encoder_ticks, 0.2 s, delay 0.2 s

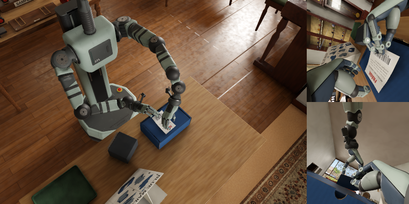R joints 50 17 91 93 -69 29 -137, 601 18 887, 88 35 -32, 39 -17 90, 0, tips 12 34 104, 20 40 105, 5 45 104, -9 36 47. L joints 104 6 73 36 45 -37 -130, 687 27 906, 36 0 -93, -10 99 -4, 44, tips 12 -11 104, 18 -67 105, 4 -68 105, -10 -68 102. Torso joints 606. Base. Camera 1063 -432 2017, -40 36 -84, 66 75 1
2622,2241,3083,3106,1265,2374,490,0,12,34,104,20,40,105,5,45,104,-9,36,47,3230,2116,2880,2459,2565,1630,573,44,12,-11,104,18,-67,105,4,-68,105,-10,-68,102,606,0,0,2048

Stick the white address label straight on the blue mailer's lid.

2619,2242,3090,3111,1271,2379,488,0,17,49,98,17,31,101,5,38,101,-9,37,46,3224,2105,2870,2455,2550,1632,561,44,13,-11,104,18,-68,105,4,-68,105,-10,-68,102,606,0,0,2048
